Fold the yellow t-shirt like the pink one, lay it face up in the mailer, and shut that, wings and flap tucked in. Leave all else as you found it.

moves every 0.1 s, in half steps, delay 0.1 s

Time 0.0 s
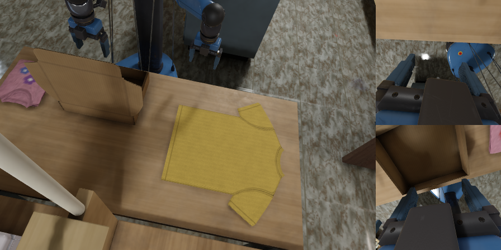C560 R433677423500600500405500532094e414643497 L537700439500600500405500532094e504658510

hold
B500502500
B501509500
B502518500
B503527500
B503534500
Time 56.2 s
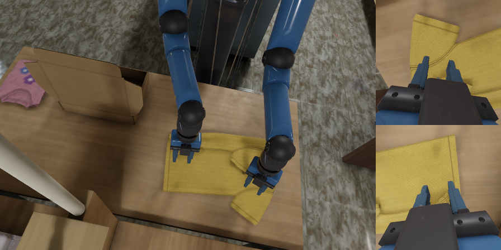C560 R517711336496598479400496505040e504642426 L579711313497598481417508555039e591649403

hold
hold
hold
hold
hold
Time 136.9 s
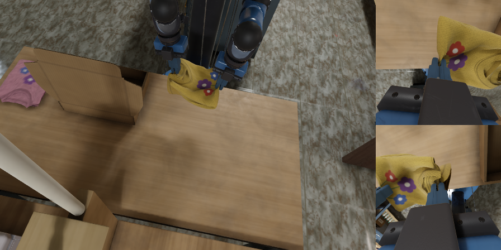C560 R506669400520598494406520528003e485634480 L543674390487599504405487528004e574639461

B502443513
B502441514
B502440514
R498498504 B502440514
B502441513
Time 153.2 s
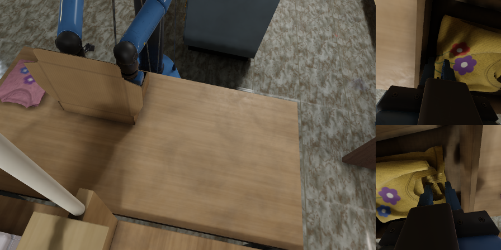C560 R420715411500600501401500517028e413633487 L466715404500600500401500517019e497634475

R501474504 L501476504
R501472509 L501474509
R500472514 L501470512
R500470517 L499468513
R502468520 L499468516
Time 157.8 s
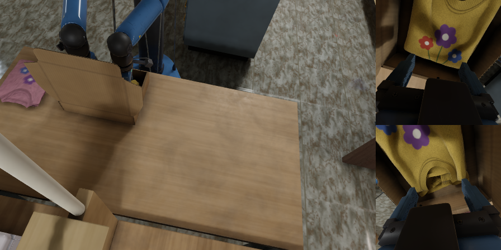C560 R425709411499600500468500405094e415633488 L462709405500600500502500600094e496635476

R506514498500480500500 L496514501500522500500
R502514499499486498500 L498514501500514500500
R500514500 L498514501
R500516503500500500500 L500514500
R501514502 L500514500
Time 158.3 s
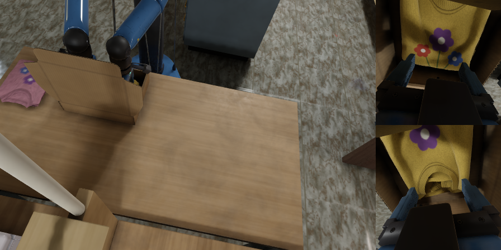C560 R427713410500600500483500401094e415632486 L461713406500600500518500598094e495634475

R500514500 L500514500
R500514500 L500514500
R500514500 L501514502
R500514500 L501516502
R500514500 L500516500
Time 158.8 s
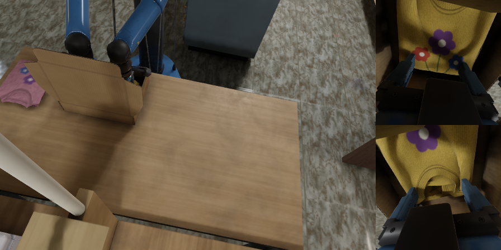C560 R427718410500600500483500401094e416631484 L461718406500600500517500598094e494633473

R500516500 L500514500
R500516500 L500514500
R500514500 L500514500
L500510500
hold
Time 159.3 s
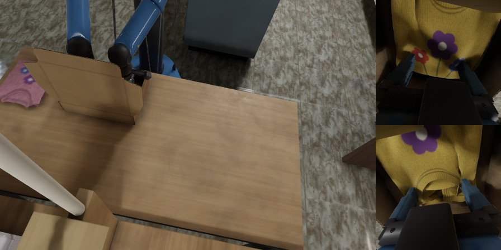C560 R427721410500600500483500401094e416629482 L461721406500600500517500598094e493632472

hold
hold
R500480500 L501486502
R500460500 L501470502
R498452501 L501464502
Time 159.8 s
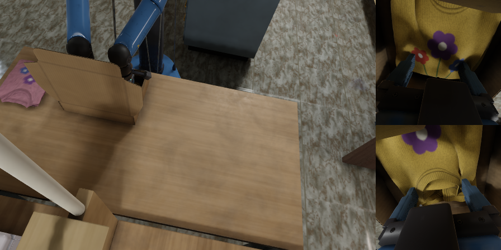C560 R427719410500600500483500401094e416631485 L461719406500600500517500598094e494633473

R498452504 L500466500
R500456503 L500476503
R497462502502500499493 L497484502
R488464501 L488492501
R477468502500500500492 L480498502
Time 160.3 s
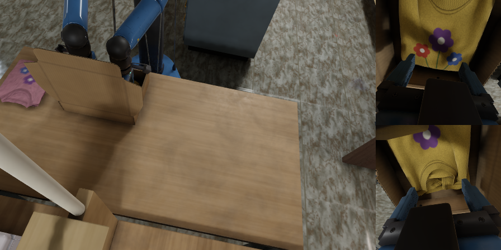C560 R426707411500600500483500401094e415633488 L461713406500600500517500598094e495634475

R465470506 L464500504500500503500
R453470509500500500492 L453498507
R444470511 L450498509500500500500
R441472510500500500492 L450498509
R443476509 L462500505
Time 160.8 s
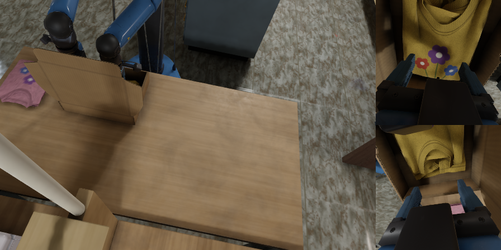C560 R415699412500600500483500401078e411635492 L450713407500600500517500598094e490632473

R448480510501500502492 L475500503
R461482508 L487504502
R474484504500500500497 L496508501
R487488502500500500500 L500512500
R494490502 L501518502
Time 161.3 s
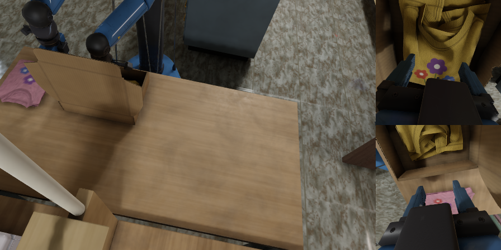C560 R403693415500600500483500401059e407637494 L444714408500600500517500598094e486629471

R497492500 L500522500
R497492500 L500524500
R497492500 L500522500
R498492501500500500497 L500518500
R498492501500500500497 L500514500
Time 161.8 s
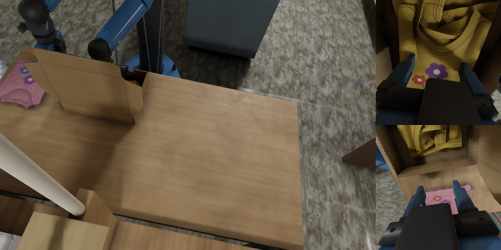C560 R402691415500600500483500401059e406636494 L444720408500600500517500598094e484627468

R498492501 L500510500
R498492501 L501506502
R497492500
R497494500
R497494500 L501502502
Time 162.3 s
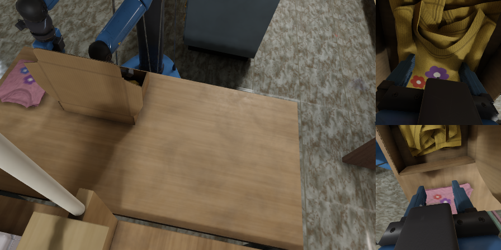C560 R401689415500600500483500401056e406636494 L444722408499600500517500598094e483625467

R498494501 L501496502
R498494501 L501486502
R498494501 L501472502
R500494500500500500497 L501462502
R500494500 L503458500
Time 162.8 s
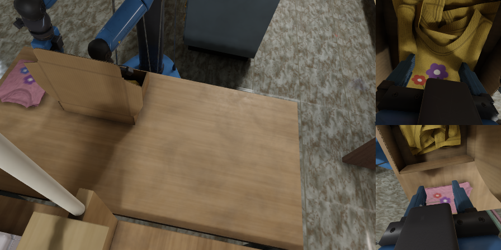C560 R400687415500600500483500401056e406636494 L444717408500600500517500598094e486629471

L503458500
R498496501 L504460499
R498496501 L509464499
L513464498
R500498500 L516464498
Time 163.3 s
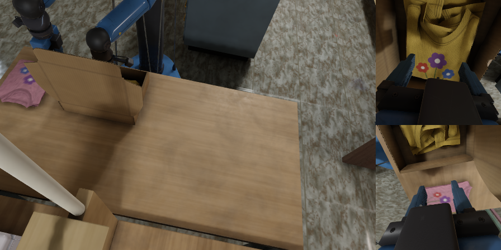C560 R400686415500600500483500401053e406636494 L445707408499600500517500598094e488631474

R500496500 L519466499
R500496500500500500497 L522466496
L528464495
L531464495
R498498501 L531464495
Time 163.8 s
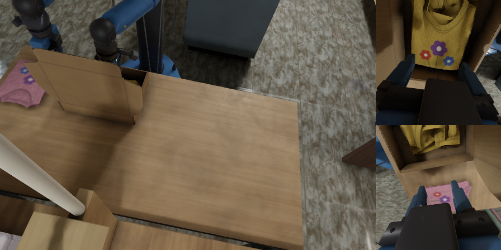C560 R400686415500600500483500401050e406636494 L452696407499600500517500598094e493634476

L531466495
L520480498
hold
hold
R500500500
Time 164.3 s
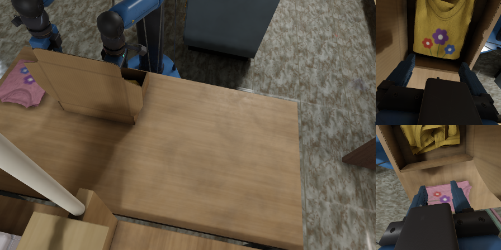C560 R400686415500600500483500401050e406636494 L457691406499600500517500598094e495635477

hold
hold
R498492501499500498500 L514490500500500503496
R494484502499500496497 L529482496501500504492
R492482503499500496500 L537480493501500504500
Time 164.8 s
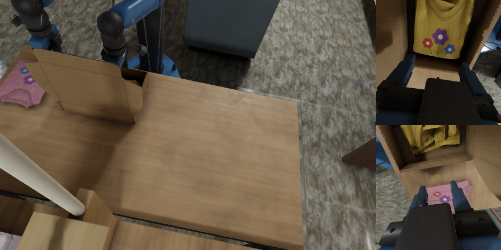C560 R400685415501600500483500401050e405636494 L459689406498600500517500598094e497635477

R491482501499500496500 L540480494501500504500
R491480501500500493500 L541478493502498506493
R488476501500500493500 L543476491502498506500
R487476499500500493500 L546474489500500507492
R488476497499500491496 L549472489501500509500
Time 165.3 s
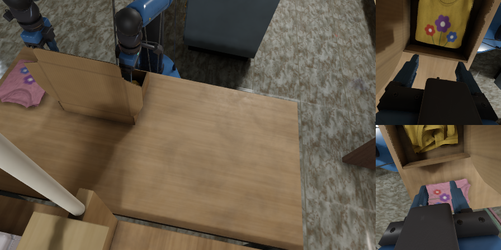C560 R397679415506600499483500401047e403636494 L469684404493600501517500599079e501636477

R485474496497500490500 L550470487501500509492
R487474495497500490497 L550470487501500509500
R484476492497500490500 L548468485503500510492
R485476489499500488500 L546470485503500510500
R483478483499500488500 L538470480503500510492
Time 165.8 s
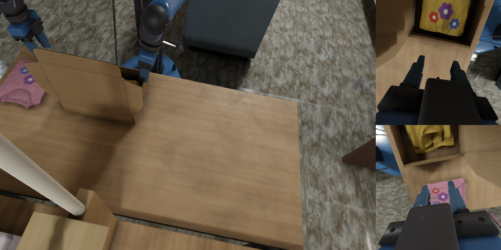C560 R393672414517599497483500401040e399634490 L484675400483598503517500599055e508636474

R481480477497500490500 L531472471503500510500
R479484471499500491500 L523474456501500509494
R478484462499500491496 L516476447501500509500
R479486461499500491500 L508480445501500509495
R483490463498500494500 L500484448502500506500
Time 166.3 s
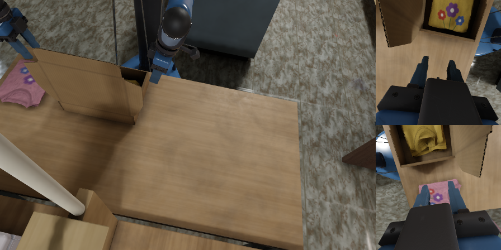C560 R387667405526596496483500401040e393628482 L491668389474596504517500599036e512629462

R487494465499500496500 L497490458501500504500
R491494470 L496492466
R494494475 L495494472
R498496477 L495496476
R499498478 L495498479
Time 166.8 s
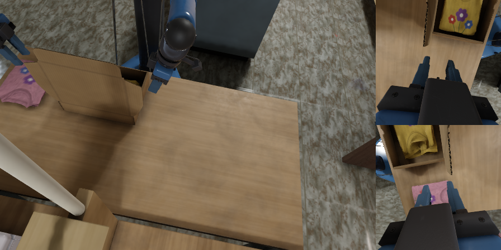C560 R384666397529596496483501401036e390621474 L490666378471595505517500599036e511622453

R498498480 L496498481
R498498480 L496498483
R501500484 L496498483
R501498492
hold
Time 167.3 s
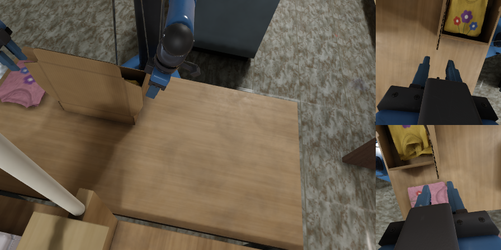C560 R384666392529596496483501401036e390618470 L489665374471596505517500599036e511619450

hold
hold
hold
hold
R506500498500500500497 L493500500500500500497
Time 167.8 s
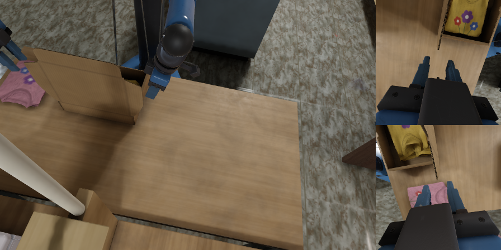C560 R384665391529596496483500401036e390618470 L489665373471596505517500599036e511619450

R513500498500500500494 L486500500500500500494
R518500497 L481500501
R522500496498502501496 L478500504500500500496
R528500497 L472500505500502500500
R529500499499502498496 L472500505500502500496
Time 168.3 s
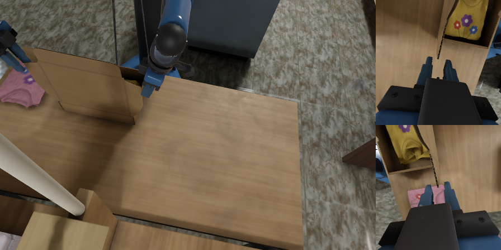C560 R390666390528596495482500402026e393619471 L483666374471596505517500598026e508619450

R526500499 L474500504
R525500497 L475500503
R519500496 L480500502
R513500498 L484500502
hold
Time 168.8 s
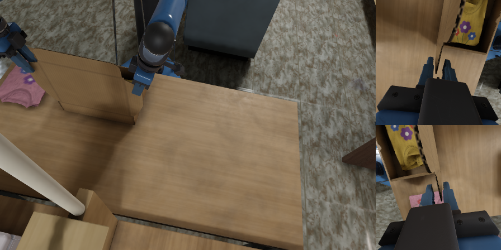C560 R395666390529595494482500402022e395619471 L477666374471596505518500598022e506618450

R503498500500500500497 L498498501500500500497
R503498500500500500497 L501498502500500500497
hold
R500500500
hold
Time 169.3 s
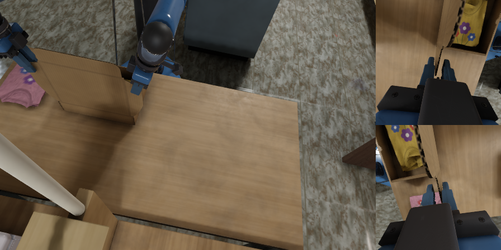C560 R396666389529595494482500402019e395619471 L477666375471596505518500598019e505618450

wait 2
R500498503500500500496 L500500500500500500496
hold
R500500500500500500496
L500498500500500500496
R500500500500500500497
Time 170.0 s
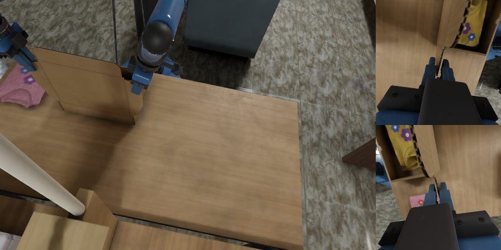C560 R396666390529595494482500402011e395619471 L477666375471596505518500598011e505618450

L498498501500500500497
R501498502500500500497
L501500502500500500497
R500500500
R500500500
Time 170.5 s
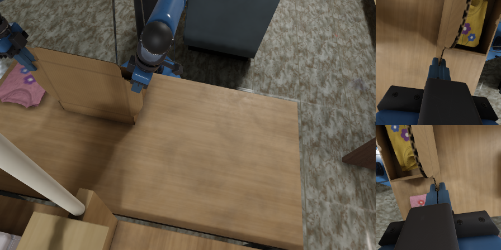C560 R396666390529595494482500402006e395619471 L477665375471596505518500598002e505618450

hold
hold
R501498502500504500500 L501502502500498500506
R501498504501510502500 L501504504500492500500
R502498506501514502500 L502504506500486500500
R502498506500516500500 L503504508500484500500
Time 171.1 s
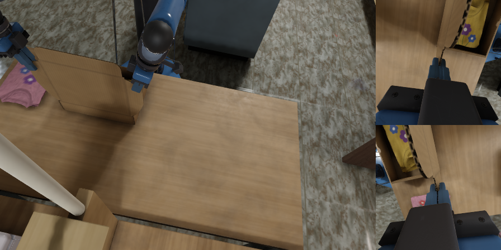C560 R396666390528596493475500403006e396621472 L477665375470595503512500599002e506620452

R501500504500518500500 L500504507500484500500
R501500504500518500500 L500504507502482499500
R501500504500520500500 L500504507502480499500
R502500503500522500500 L500504507502478499500
R503498505500522500500 L500504507502476499500
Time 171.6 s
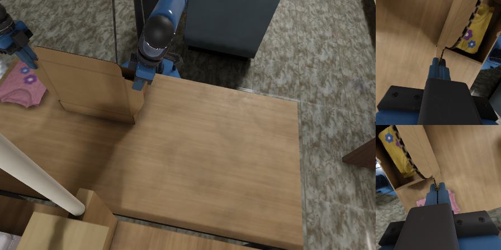C560 R397666391527596488460500408006e397624475 L477665377470595499497501600002e506623455

R505498507500524500500 L500504507500474500500
R505500507500526500500 L499504508500472500500
R505500507502528499500 L499504508502472499500
R505500507502530499500 L499504508502470499500
R506500505500532500500 L497504510502468499500
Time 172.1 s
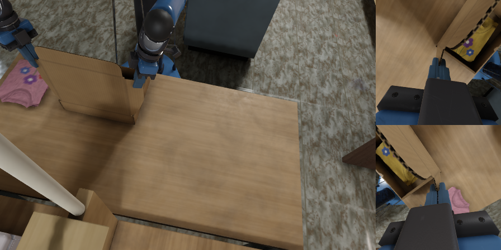C560 R398666393523596481437500422006e399628481 L477666379471595491470500595003e506628461

R507500507500532500500 L497504510502466499500
R507500507500532500500 L497504510502466499500
R509500506500532500500 L496504508502466499500
R508500504502532499500 L496504508502466499500
R510500503502532499500 L496504508500466500500
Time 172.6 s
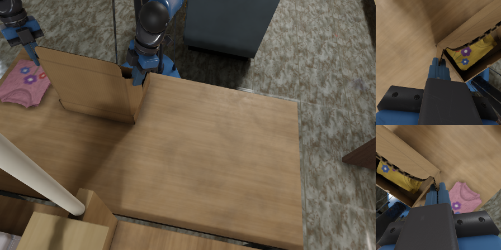C560 R399666395516596475417499445006e401631485 L476665381475595483442500582003e505631467

R510500503500532500500 L495504506500468500500
R508502504500532500500 L493504505502468499500
R510502503499532498500 L493504505502466499500
R511500502499532498500 L493504505500466500500
R510500500500532500500 L493504505500466500500
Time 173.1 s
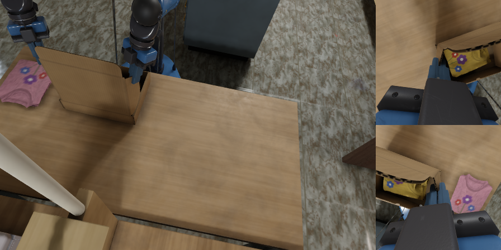C560 R402666396507595471404499473006e404634489 L474665383482595476421500561003e504633471

R510500500500532500500 L493504505502468499500
R510500500500530497500 L492504503502468499500
R509500499499528498500 L492504503500468500500
R509500499500528500500 L494504502500472500500
R509500499500526500500 L494504502502474499500
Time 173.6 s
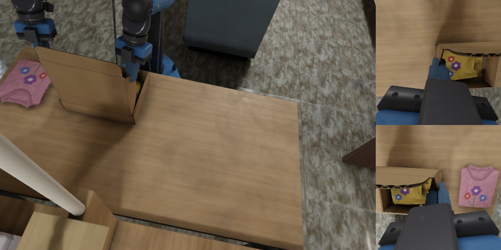C560 R404666397499596470400499502006e407634490 L472665384489595472407500536003e501634473

R509500499499524498500 L494504502502474499500
R508500497499522498500 L496504501500476500500
R508500497500520500500 L496504501500478500500
R506500498500518500500 L496504501502480499500
R506500498500516500500 L496504498502482499500
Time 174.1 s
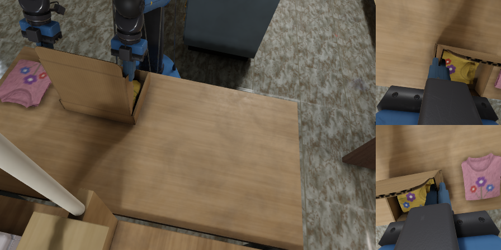C560 R405666396493596471402499521006e409634489 L470665384495595470401500517003e500634473

R506500498500516500500 L497504500502482499500
R506500498499516498500 L497504500500482500500
R505500497499516498500 L497504500500484500500
R503500498500510500500 L499504498502490499500
hold
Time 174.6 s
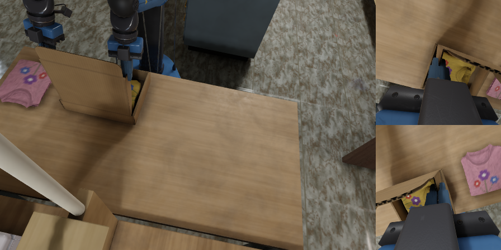C560 R407666396489596472406500535006e410633488 L469665384499595470400500502003e498633473

hold
L500504500500498500500
R502502503497500500500 L502506503497498500500
R505504507493500500500 L502506506496498501500
R504504509493500500500 L503508508496496501500
R503502508493500500500 L503508508496498501500
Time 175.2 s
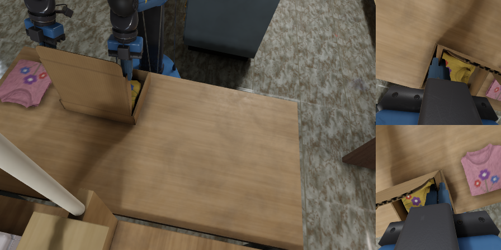C560 R407666397489595470406500535006e410634490 L469666385499595468400499502003e499634474

R503504508494500502500 L504508509496500501500
R502504506494500502500 L503508508496498501500
R502504506494500502500 L501508509497498500500
R503504508493500500500 L501508509497500500500
R503504508493500500500 L501508509496500501500
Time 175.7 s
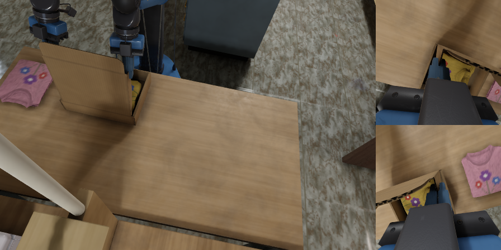C560 R407667399488593464406501535006e410638497 L470666388498592462400499501002e500637480

R503504508494500502500 L503508510496500501500
R503504508494500502500 L501508509496500501500
R503504508494500502500 L501508509496500501500
R503504508496498501500 L503508508496500501500
R503504508494498499500 L501508509496500501500
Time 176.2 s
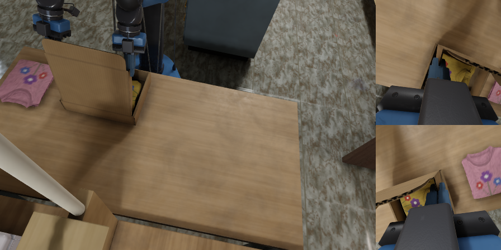C560 R408667402487590459406502534006e410639501 L470667390497590457400498501002e502639485

R503504508493500500500 L501508509496500501500
R500504507494500502500 L501508509496500501500
R500504507494500502500 L501508509496500501500
R502504506494500502500 L501508509496500501500
R503504508494500502500 L501508509496500501500
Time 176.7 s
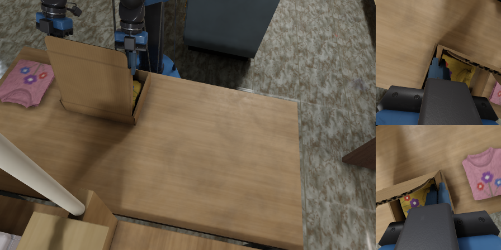C560 R408668404487588454406503533006e410641507 L471668393496588452400497502002e504641490

R501504509493500500500 L501508509496500501500
R501504509493500500500 L501508509496500501500
R500504507494500502500 L500508507497500500500
R500504507496500501500 L500508507497500500500
R501504509496500501500 L501508509496500501500
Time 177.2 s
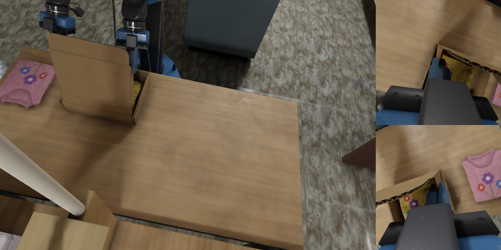C560 R409669407486585449405504532006e410643513 L471669395495584447400496502002e506643496

R501504509493500500500 L501508509496500501500
R501504509493500500500 L501508509496500501500
R501504509494500502500 L501508509496500501500
R503504508494500502500 L501508509496500501500
R503504508494500502500 L501508509497500500500
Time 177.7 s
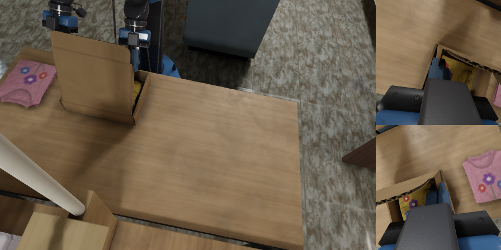C560 R409671409485581443405505532006e410644520 L472671398494581441400495503002e509644502

R502506506493500500500 L501508509497500500500
R503506508493500500500 L501508509496500501500
R501506509494500502500 L501508509496500501500
R500506507496500501500 L501508509497500500500
R502506506496500501500 L501506509497500500500
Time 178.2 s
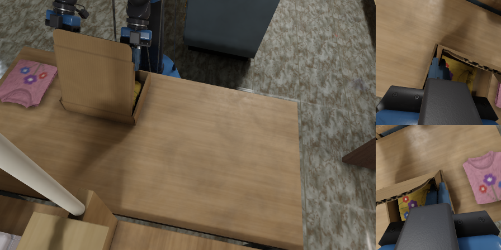C560 R410672412484577438405505531006e409645525 L472672400493577436400495504002e511645507

R502506506493500500500 L501508509497500500500
R501506509493500500500 L501508509496500501500
R501506509494500502500 L500508507496500501500
R502506506494500502500 L500508507497500500500
R502506506494500499500 L500508507497500500500
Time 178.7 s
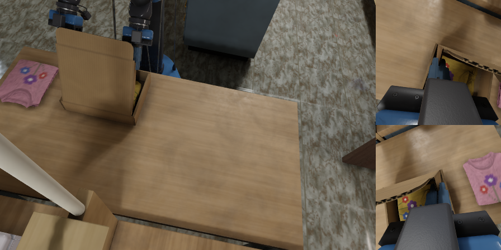C560 R410674414483573434405506530006e409645531 L473674402493573432400494505002e514645512

R503506508494500499500 L500508507496502501500
R500506507494500502500 L501508509496502501500
R500506507494500502500 L500508507497500500500
R502506506494500502500 L500506507497500500500
R503508508494500502500 L500508507496500501500
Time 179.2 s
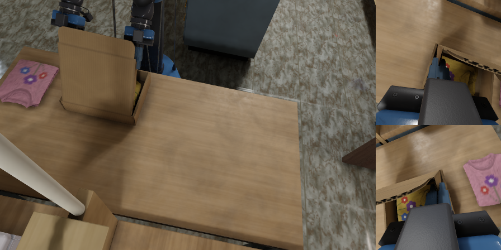C560 R410675416483569430405506530006e408645536 L473675404492569428400494506002e516645516

R503508508494500502500 L500508507496500501500
R502508506494500499500 L500508507496500501500
R502508506494500499500 L500508507497500500500
R500508507494500502500 L500508507497500500500
R500508507494500502500 L500508507496500501500
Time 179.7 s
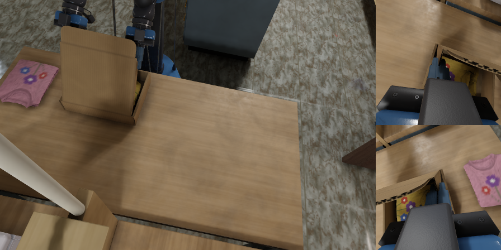C560 R411677418482564426405507529006e407645540 L474677406491565424400493506002e518645520

R500508507496500501500 L500506507496500501500
R502508506496500501500 L500506507496500501500
R502508506494498502500 L502506506496500501500
R502508506494498502500 L502506506496500501500
R502508506494500502500 L500506507496500501500
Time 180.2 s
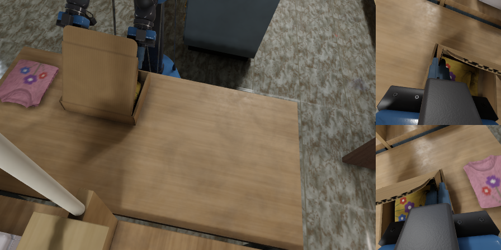C560 R411679419482560422404507528006e406644544 L474679408490560420401493507002e521644524

R500508507496500501500 L500506507496500501500
R502506506497500500500 L501504504
L500502503
hold
hold
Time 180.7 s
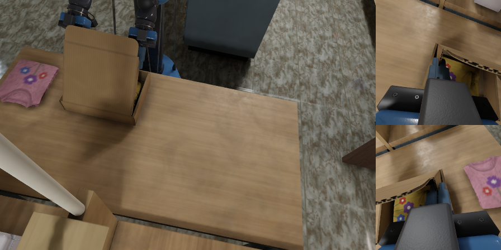C560 R411680421481557420404507528006e405644546 L474680409489557419401492507002e522644525

hold
L498500501500502500500
R501504504496500501500 L500502503497502500500
R500508507 L499504506497502500500
R500508507494498502500 L500504507496502501500
R500508507493500500500 L500506507496502501500
R500508507493500500500 L500506507496500501500
